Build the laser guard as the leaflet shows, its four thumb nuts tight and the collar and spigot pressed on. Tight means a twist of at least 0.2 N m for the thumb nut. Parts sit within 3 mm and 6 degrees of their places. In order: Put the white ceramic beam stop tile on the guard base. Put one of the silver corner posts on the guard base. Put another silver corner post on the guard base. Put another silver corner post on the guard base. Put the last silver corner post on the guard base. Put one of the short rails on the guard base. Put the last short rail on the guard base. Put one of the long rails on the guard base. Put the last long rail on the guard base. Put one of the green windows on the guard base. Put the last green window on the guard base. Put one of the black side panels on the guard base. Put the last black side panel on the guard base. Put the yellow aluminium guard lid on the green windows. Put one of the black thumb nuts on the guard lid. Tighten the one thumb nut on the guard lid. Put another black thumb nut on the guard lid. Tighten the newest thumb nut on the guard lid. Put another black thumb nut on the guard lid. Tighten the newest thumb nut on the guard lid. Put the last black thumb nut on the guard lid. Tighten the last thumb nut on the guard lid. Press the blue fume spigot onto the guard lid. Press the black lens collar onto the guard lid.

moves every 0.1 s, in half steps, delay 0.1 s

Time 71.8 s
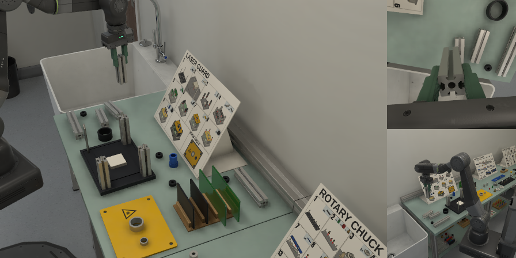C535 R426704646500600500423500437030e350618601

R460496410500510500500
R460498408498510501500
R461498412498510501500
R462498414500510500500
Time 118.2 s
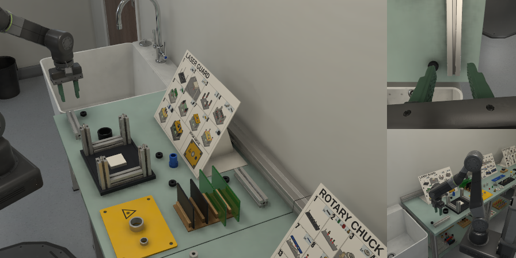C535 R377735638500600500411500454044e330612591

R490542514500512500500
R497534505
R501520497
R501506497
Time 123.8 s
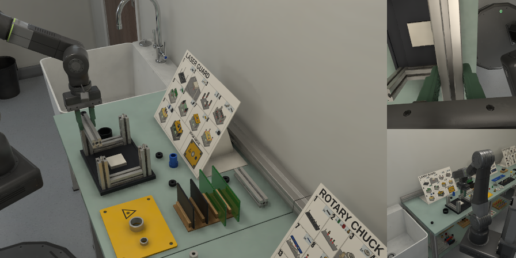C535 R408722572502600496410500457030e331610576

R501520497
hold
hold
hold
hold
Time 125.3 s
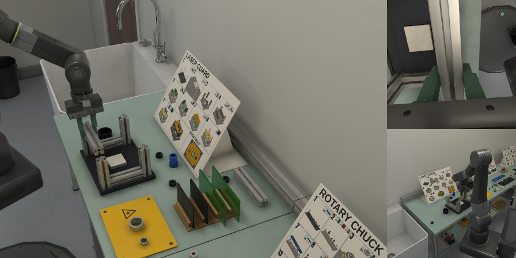C535 R408729571502600495410500456030e336611577

hold
R497498503
R497498503
R497498503
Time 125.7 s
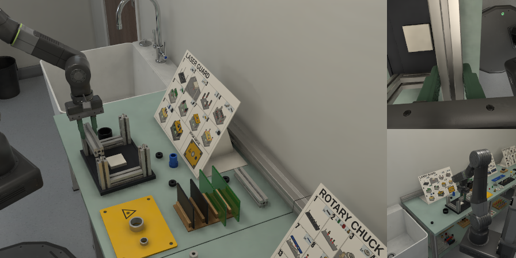C535 R408730571502600495410500456030e337611577

hold
hold
R497498503503500501500
hold
R497498503503500501500
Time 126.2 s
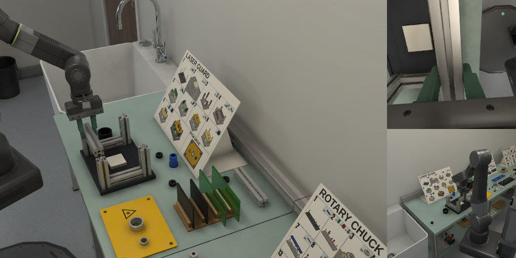C535 R408730571502600495410500456030e337611577

R495500504503500501500
R495500504505500503500
R497500503
R497502503503500501500
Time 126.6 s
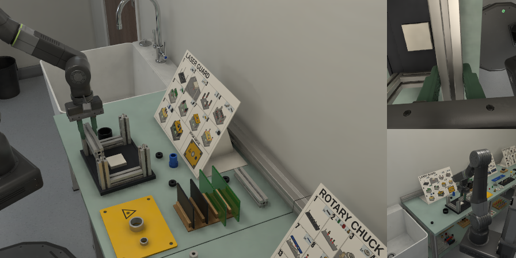C535 R408731571502600497410500456030e338611577

R497502503503500501500
R497504503503500501500
R497506503
hold
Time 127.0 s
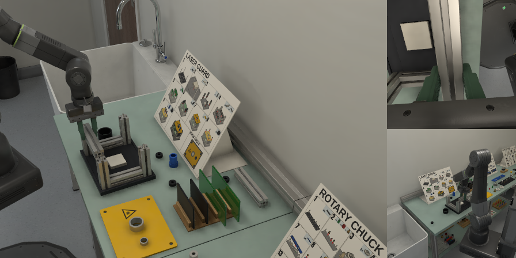C535 R408731571500600500410500456030e339612577

hold
hold
R497510503
R497522503
R497534503
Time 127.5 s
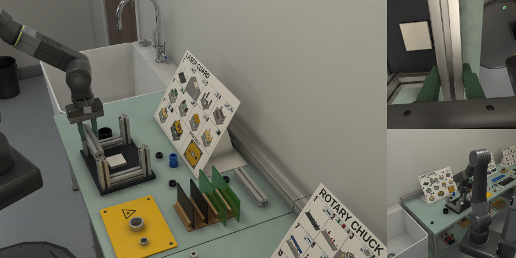C535 R408733571500600500410500456030e340612577

R497538503
R498542501
R500542500
R500544500
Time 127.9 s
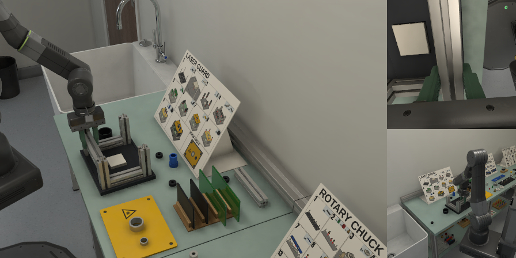C535 R408740571500600500410500456030e347613578

R498544501
R497540499
R497534499
R497524499
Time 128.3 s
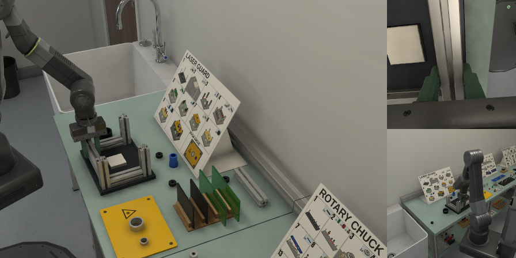C535 R408751571500600500410500456030e356616580

R497514499
R497506499
hold
hold
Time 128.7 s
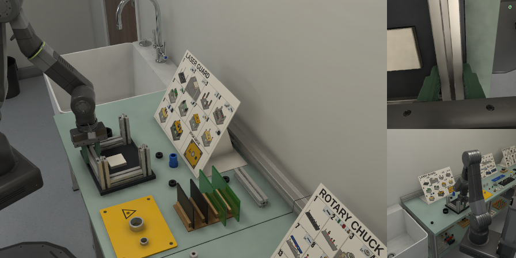C535 R408755571500600500410500456030e360618580

hold
R498500501
R499502503
R499502503
R499502503
R499502503
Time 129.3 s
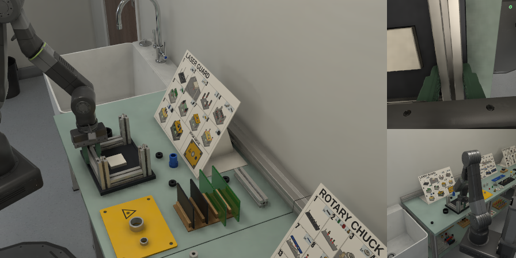C535 R408756571500600500410500456030e361618580

R499502503
R498502501
R498502501
hold
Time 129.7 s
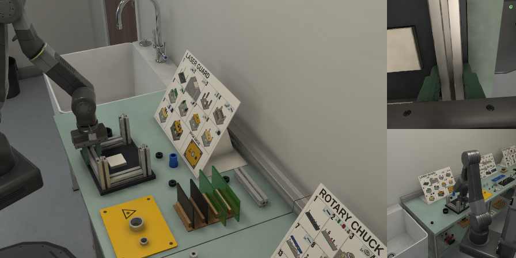C535 R408757571500600500410500456030e362619581

hold
R498502501500500500514
hold
hold
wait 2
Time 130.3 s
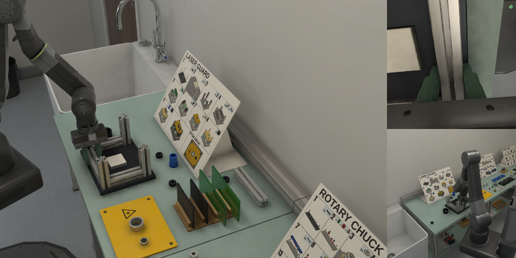C535 R408757571500600500410500456031e362619581

hold
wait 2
R500476500
R500452500
R498432501
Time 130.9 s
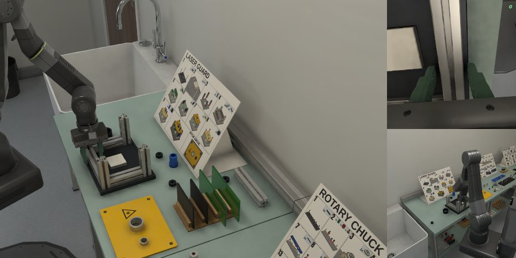C535 R408754571500600500410500456044e361618580

R498422501
R499416503
R499416503500498500500
R499418504500494500500
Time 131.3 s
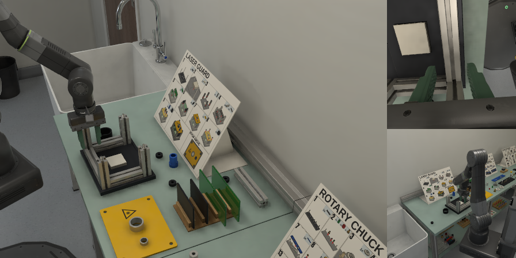C535 R408737571500600500410500456044e346613578

R500424506500486500500
R498438513500466500500
R495452518501450502500
R496458520501442502500
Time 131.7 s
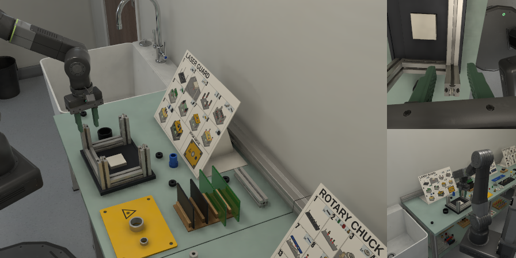C535 R408722573501600500420501441044e333611576

R498460520500442500500
R498460520500442500500
R496460520500442500500
R498460520500442500500
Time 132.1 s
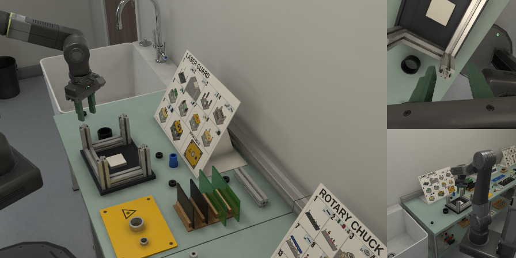C535 R408713577500600500453500412044e327610576

R498460520500442500500
R500464519500446500500
R498468520500452500500
R498474513500464500500
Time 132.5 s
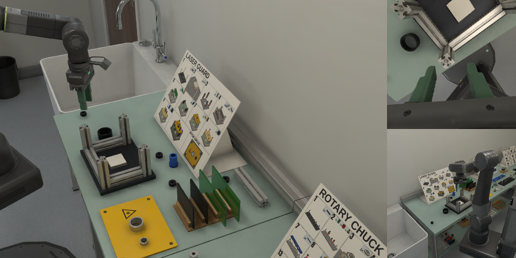C535 R407705582500600500493500400044e323610575

R498482507500476500500
hold
hold
R500500500500500500500
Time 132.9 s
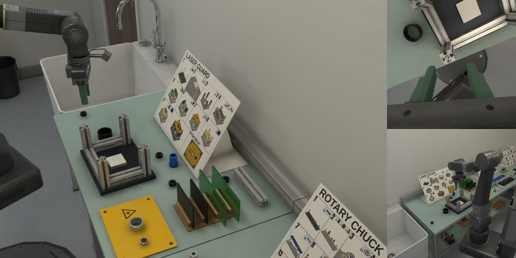C535 R407702583500600500508500400044e321610575

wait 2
B498496500
B495488500
B492478500
B489470500
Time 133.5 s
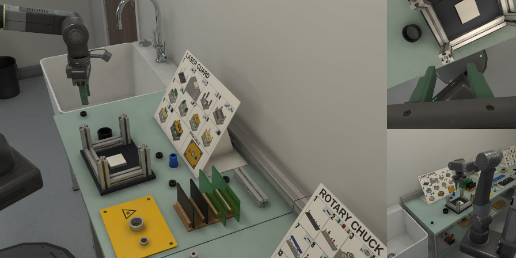C535 R408702581500600500508500400044e322610572

B486462500
B483455500
B480449500
B478445501
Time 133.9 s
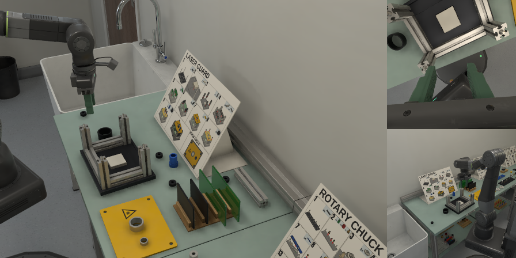C535 R415702566500600500508500400044e330610557

B477441501
B476437500
B476435500
B475435500
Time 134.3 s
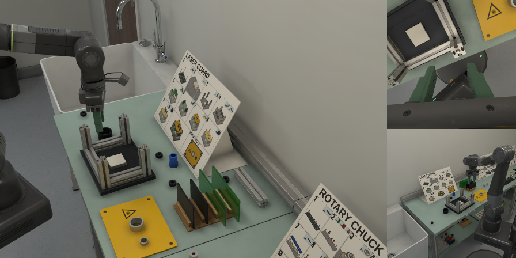C535 R426702541500600500508500400044e341610532

B475436500
B476438500
B478441501
B479445501
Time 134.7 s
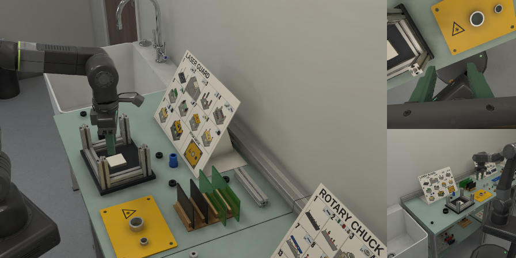C535 R439702513500600500508500400044e353610505

B481450500
B484457500
B486464500
B489472500
